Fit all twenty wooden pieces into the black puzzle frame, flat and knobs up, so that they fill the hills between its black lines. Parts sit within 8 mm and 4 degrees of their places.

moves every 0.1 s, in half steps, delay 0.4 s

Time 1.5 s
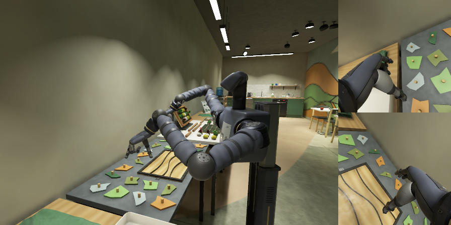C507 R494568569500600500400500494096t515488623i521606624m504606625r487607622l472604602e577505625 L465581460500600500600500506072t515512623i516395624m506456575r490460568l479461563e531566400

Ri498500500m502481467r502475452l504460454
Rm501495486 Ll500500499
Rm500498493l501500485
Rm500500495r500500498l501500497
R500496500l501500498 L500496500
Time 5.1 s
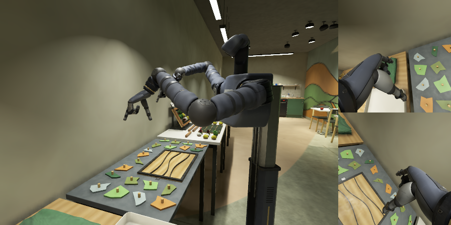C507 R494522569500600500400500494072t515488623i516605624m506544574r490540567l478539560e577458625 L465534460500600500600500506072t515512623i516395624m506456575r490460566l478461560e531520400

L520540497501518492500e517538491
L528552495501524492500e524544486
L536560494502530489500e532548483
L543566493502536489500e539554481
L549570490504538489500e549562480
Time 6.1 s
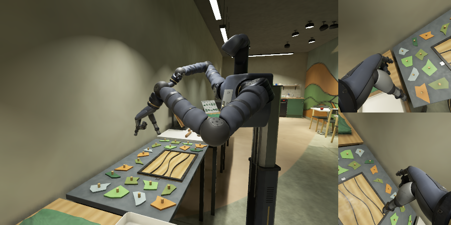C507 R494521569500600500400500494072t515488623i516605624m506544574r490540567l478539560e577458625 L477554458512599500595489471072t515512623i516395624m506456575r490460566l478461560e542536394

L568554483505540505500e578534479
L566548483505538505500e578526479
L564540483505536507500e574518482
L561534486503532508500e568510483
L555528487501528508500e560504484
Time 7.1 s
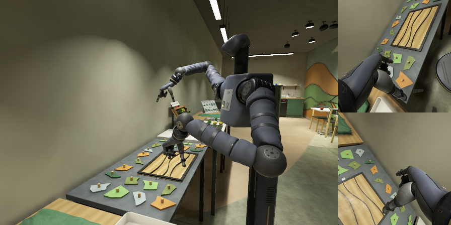C507 R494521569500600500400500494072t515488623i516605624m506544574r490540567l478539560e577458625 L512583450506600499553496415072t515512623i516395624m506456575r490460566l478461560e581554383

L508504499500504502500
hold
hold
hold
B500500497
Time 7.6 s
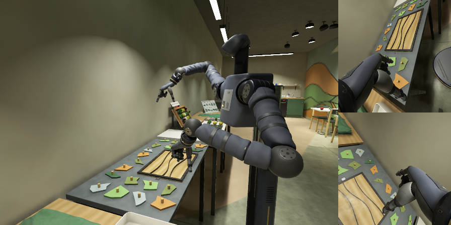C507 R494521569500600500400500494072t515488623i516605624m506544574r490540567l478539560e577458625 L519586448500600500540500408072t515512623i516395624m506456575r490460566l478461560e590554381

B500500489
B500500478
B500500466
R501500504 L498498502 B500500455
B500500445
R503500504 L500500502 B500500437
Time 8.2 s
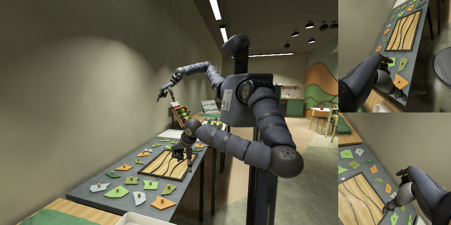C507 R495521570500600500400500495072t515488623i516605624m506544574r490540567l478539560e578458626 L519586449500600500538500408072t515512623i516395624m506456575r490460566l478461560e589554381

B500500431
L500500502 B500500427
B500500424
B500500422
B500500422
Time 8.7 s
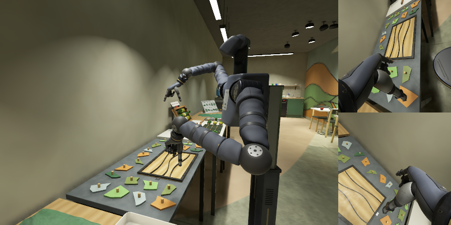C507 R509521590500600500401500513072t515488623i516605624m506544574r490540567l478539560e601458630 L510586466500600500522500402072t515512623i516395624m506456575r490460566l478461560e567554387

B500500424
B500500429
B500500435
B500500443
L500500498 B500500452
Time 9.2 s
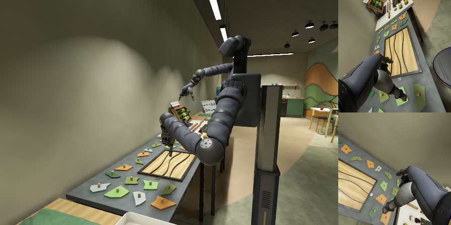C507 R538521616500600500409500541072t515488623i516605624m506544574r490540567l478539560e637458628 L504586497500600500493500400072t515512623i516395624m506456575r490460566l478461560e536554405

B500500462
B500500472
R498500498 L500500498 B500500484
R496500499 L499500496 B502500495
B511500500
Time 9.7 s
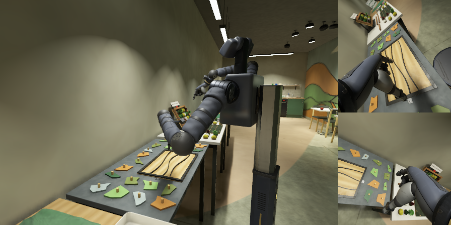C507 R566521630500600500421500561072t515488623i516605624m506544574r490540567l478539560e666458618 L506586522500600500470500405072t515512623i516395624m506456575r490460566l478461560e515554425

B525500501
R493502505 B539500501
B550500501
B556500500
B559500500
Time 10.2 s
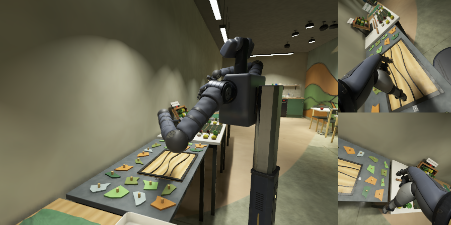C507 R572521633499600500424500565072t515488623i516605624m506544574r490540567l478539560e670458616 L506586528500600501465500406072t515512623i516395624m506456575r490460566l478461560e509554431

B557500500
B551500500
B542500500
B530500501
B515500501
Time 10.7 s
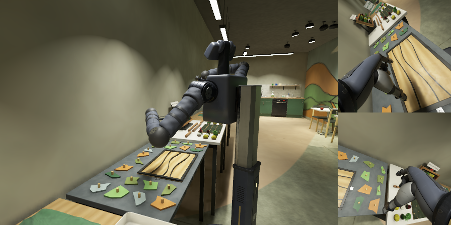C507 R551522651500600500424500565072t515488623i516605624m506544574r490540567l478539560e650458634 L485586546500600500465500406072t515512623i516395624m506456575r490460566l478461560e489554448

B503500506
B499500519
B499500536
R496500499 L498500498 B500500551
R488504502 B500500562
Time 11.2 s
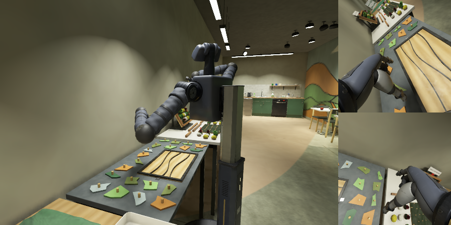C507 R535522664500600499424501565072t515488623i516605624m506544574r490540567l478539560e635458647 L469587559500600500465500406072t515512623i516395624m506456575r490460566l478461560e474554461

L494502499 B500500567
B500500566
B500500560
B500500550
B500500536
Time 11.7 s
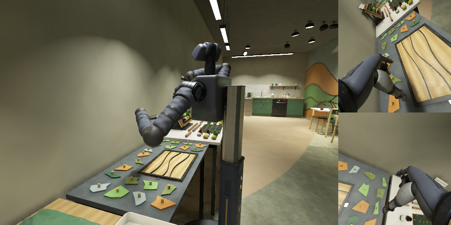C507 R518521656500600500415500553072t515488623i516605624m506544574r490540567l478539560e618458654 L468586543500600500479500402072t515512623i516395624m506456575r490460566l478461560e486554447

L499500504 B500500518
R501500504 L499500504
R505500503 L501500504
hold
hold
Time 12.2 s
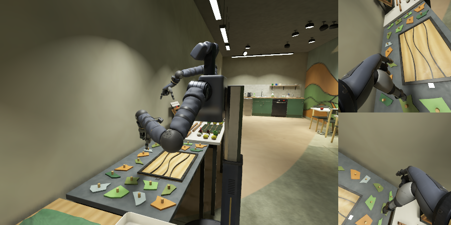C507 R494521641500600500406500535072t515488623i516605624m506544574r490540567l478539560e592457660 L469586520500600501499500400072t515512623i516395624m506456575r490460566l478461560e506553430

hold
hold
hold
R501502504500498500500
R501506508500494500500e502520512
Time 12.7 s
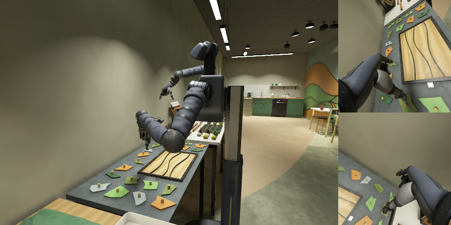C507 R494521641500600500406500534072t515488623i516605624m506544574r490540567l478539560e592458660 L469586520500600500500500400072t515512623i516395624m506456575r490460566l478461560e507554430

R500512512500490498500e504534522
R501516518500486498500e506546525
R502522524500482498500e509558529
R503528530502480498500e511570533
R506536536502478500500e515580532
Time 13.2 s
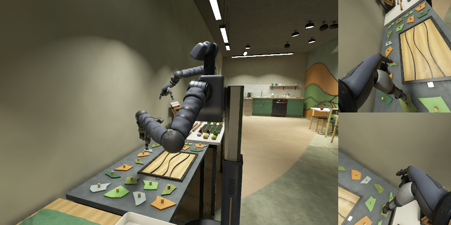C507 R494522642500600500405500532072t515488623i516605624m506544574r490540567l478539560e592460661 L469586520500600500500500400072t515512623i516395624m506456575r490460566l478461560e507554430

R511542541500476500500e519592527
R515552544500476500500e524604522
R520560545500476500500e523608515
R526568546502476500500e527610506
R530576546502476500500e530612497
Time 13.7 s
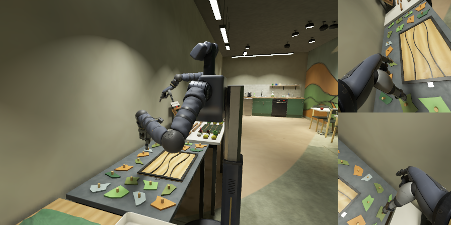C507 R494529649502600500401501516072t515488623i516605624m506544574r490540567l478539560e595476669 L469586520500600500500500400072t515512623i516395624m506456575r490460566l478461560e507554430

R535582543500476500500e532610487
R543586538500478500500e535608476
R546588533500480500500e538596469
R549588526500482500500e536590462
R550586518500484500500e534582458
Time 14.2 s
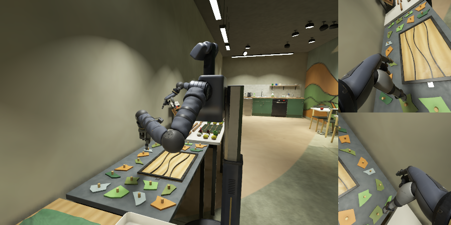C507 R500546661501600501400502493072t515488623i516605624m506544574r490540567l478539560e602506672 L469586520500600500500500400072t515512623i516395624m506456575r490460566l478461560e507554430

R549580512500486502500e531570456
R546572507500486500500e528558459
R541560501500488500500e522546462
R533548501500492500500e519536467
R524536500500496500500e514524475
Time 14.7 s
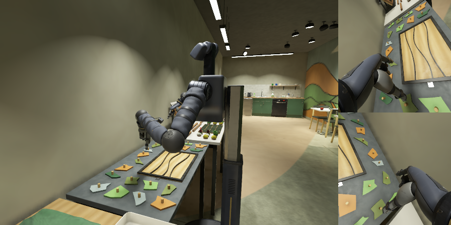C507 R513570669501600500403501475072t515488623i516605624m506544574r490540567l478539560e612532663 L469586520500600500500500400072t515512623i516395624m506456575r490460566l478461560e507554430

R516522499500496500500e508514487
hold
hold
hold
R500500498 L503500491t500498500i500501500
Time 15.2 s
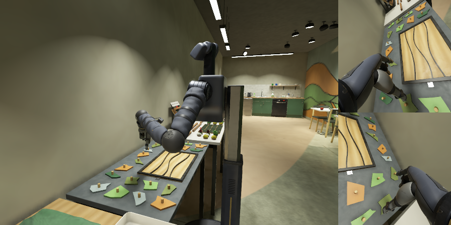C507 R523585670500600500406500467072t515488623i516605624m506544574r490540567l478539560e618544653 L469586520500600500500500400072t515512623i516395624m506456575r490460566l478461560e507554430

L507500481t500490501i500509501
L513504467t500488501i500511501
L517510455t500485501i500516501
L522518440t500486500i500514500
L525524431t500487500i500514500
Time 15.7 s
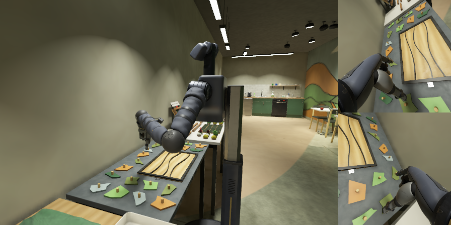C507 R524586670500600500406500465072t515488623i516605624m506544574r490540567l478539560e618545653 L469586519500600500500500400071t515512623i516395624m506456575r490460566l478461560e507553429

L526532427t500486500i500513500e557444452
L526540427t500487500i500513500e561456464
L526544427t500489500i500510500e565472475
L525548429t500493500i500504500
L525550429t500499500i500503500
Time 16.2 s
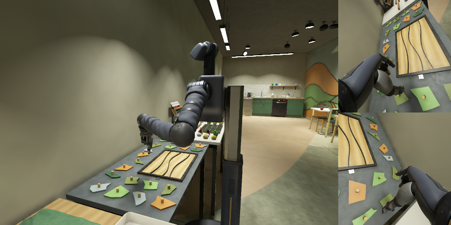C507 R524586670500600500406500465072t515488623i516605624m506544574r490540567l478539560e618545653 L474590506500600500500500400041t515492624i516416625m506456575r490460566l478461560e517542417

L525548429i499499500
L527548429t500496499i500507499m500500499r500500499l501500499
L527548429t500498500i500501500r500499500l501500500
L527544429t500494499i500506499r500500499l500500499
L524540427t500501500i500498500r500500501l500500501e553512512
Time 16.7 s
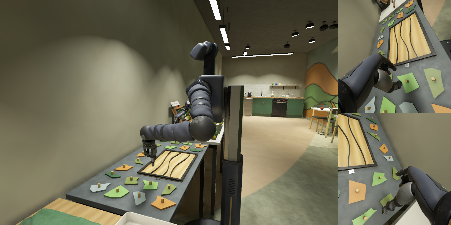C507 R524586670500600500406500465072t515488623i516605624m506544574r490540567l478539560e618545653 L481602486500600501500501400020t515477624i516429625m506456575r490460566l478461560e535536411

L525534429t500501500e554522518
L523528433m500500501e550526522
L522522440i499499501e542524521
L518520448l500500499e529514516
L514522463
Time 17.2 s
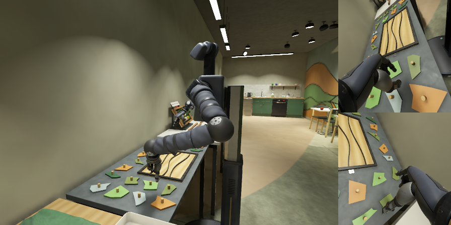C507 R524586670500600500406500465072t515488623i516605624m506544574r490540567l478539560e618545653 L488614467500600501500501400015t515474624i516433625m506456574r490460566l479461559e551537413

L508524476
L504524487
L501518494
hold
hold
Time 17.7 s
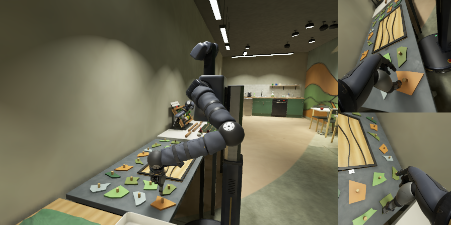C507 R524586670500600500406500465072t515488623i516605624m506544574r490540567l478539560e618545653 L493620452500600501500501400018t515476624i515430626m506456575r490460567l478461560e561542417

hold
L500510500t500496500i500507499
L500522500
L502528500i500506500
L500526500t500497500i501504500
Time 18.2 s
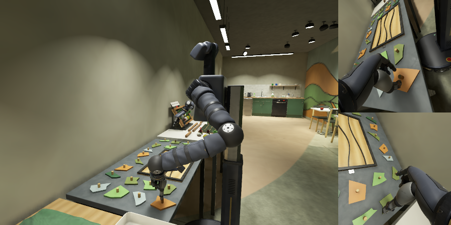C507 R524586670500600500406500465072t515488623i516605624m506544574r490540567l478539560e618545653 L494624450500600500500500400018t515476624i515430626m506456575r490460567l478461559e561543418

L500520500t500497500i501504500
L500512500t500497500i501505500
L500506500t500496500i500505500
Li500504500
Lt499496500i500505500
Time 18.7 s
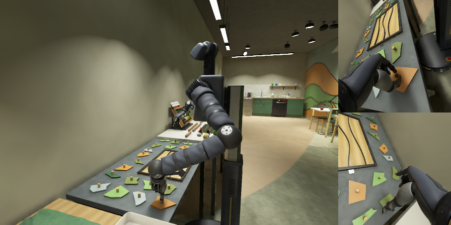C507 R524586670500600500406500465072t515488623i516605624m506544574r490540567l478539560e618545653 L494629450500600500500500400011t515472624i515437626m506456575r490460567l478461559e560546419

Lt500499500i500502499
Rt500504501i499496501 L500498500t500495499i501506498m500500498r500500498l501499499
R506500499500494500500t500512501i499489501 L500486502t501494498i501507497m500500497r500500497l501500497
R514500500500484500500t500511501i500489501 L499468504500502500500t501492498i501508498
R524504498500472500500t500513500i500487500 L497446517500506500500i501507498m500500497r500500497l500500497
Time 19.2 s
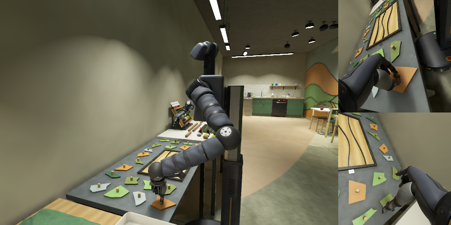C507 R524586670500600500406500465072t515488623i516605624m506544574r490540567l478539560e618545653 L494631450500600500500500400005t515469624i516442626m506456575r490460567l478461559e559547420

R532510499500460500500t500512500i500487500 L494434535500512500500m500500497r500500497
R542518497500450498500t500513500i500487500 L489450571500524500500m500500497r500500497l501499498
R548526496500442498500t500514500i500487500 L484478600500534498500m500500497r500500497l501499498
R550532496500438500500t500512500i500488500 L480494613500540498500
R548538496500436500500t500510500i500490500 L480498613500542500500m500500497r500499498l500499498
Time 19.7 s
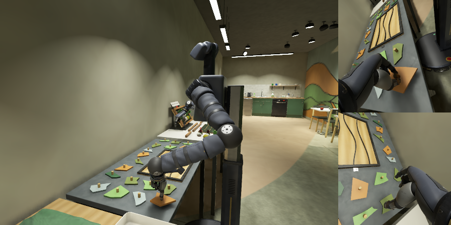C507 R526587670500600500411500455053t515500624i515593625m506544574r490540567l478539560e619544653 L494624451500600500498500400003t515468624i516443626m506456572r490460563l479461556e560544418

R550544496500436498500t500508500i500495500 L480498615500540500500
R550544496500438498500t500502500i500497500 L482500614502540500500
R550546496500440498500t500502500i500498500 L480500615502540500500m500500498r499499499
R550548496500440500500t500502500i500496500r500500499l501500499 L481500617502540500500e418576582
R550548496500440500500t501509498i501490498m500500498r500500498l501500498 L481498617502540500500e423574598
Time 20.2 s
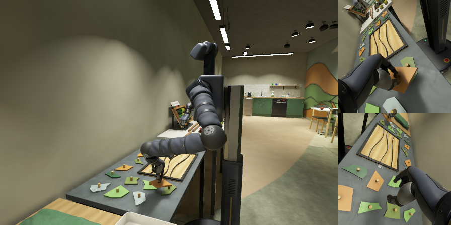C507 R539594669500600500447500415025t515519624i515573625m506544574r490540567l478539560e618542655 L490618477500600499467499405003t515468624i516443626m506456568r490460560l479460553e542546416

R550546496500440498500t500503500i500497500m500500501r500500499l500500499 L481498617502540498500r500499499e422564606
R550542496500438498500t500499500i500502500m500500501 L480498615500542498500e422550614
R550540496498438500500t499496501i499505501r500500501l500500501 L480498615499542496500
R550534496498440500500 L483498616499540494500
R548528494500442500500 L482498614501538494500
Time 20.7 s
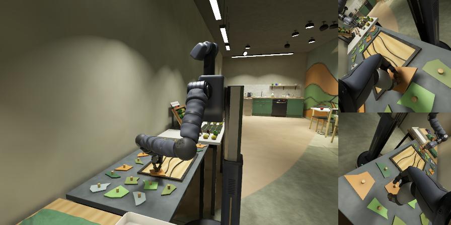C507 R553607667500600500501500400016t515525624i516568625m506544573r490540566l479539559e615539658 L484618508501600499435500424003t515468624i516443626m506456565r490459558l479459553e518564435

R544522495500446500500 L483498606501536496500
R538518496500454500500 L487502593501532494500
R528518497500468500500 L491520568501524494500e459480582
R518522497500478498500 L495534543499516496500e473482555
R508522497502488498500 L495536521500508498500
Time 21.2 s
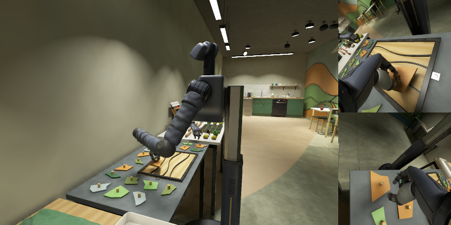C507 R566617666500600500555500416018t515524624i515569625m506544574r490540566l478539560e615536660 L479618539505600498411503454003t515468624i516443626m506456565r490458558l479459552e497573468

R504516497502496500500 L499528508
R502508498 L500514500
L502504498
R500500500
hold
